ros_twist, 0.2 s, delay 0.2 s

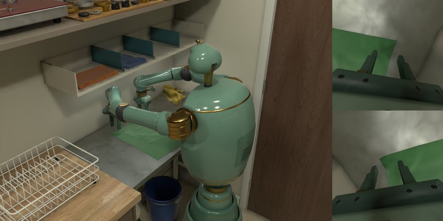R 612 -123 908, -2 -3 -100, -100 7 2, 50. L 628 107 910, -1 4 -100, 100 -6 -2, 50. Base. Camera -638 1239 1919, 54 -69 -48, -79 -61 -1

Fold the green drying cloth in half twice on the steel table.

right_twist: {linear: {x: 0.001, y: 0.013, z: -0.032}, angular: {x: 0.02, y: -0.04, z: 0.09}}
right_gripper: {position: 0.046}
left_twist: {linear: {x: 0.005, y: 0.015, z: -0.031}, angular: {x: -0.04, y: -0.01, z: 0.04}}
left_gripper: {position: 0.046}
cmd_vel: {linear: {x: 0.000, y: 0.000}, angular: {z: 0.00}}
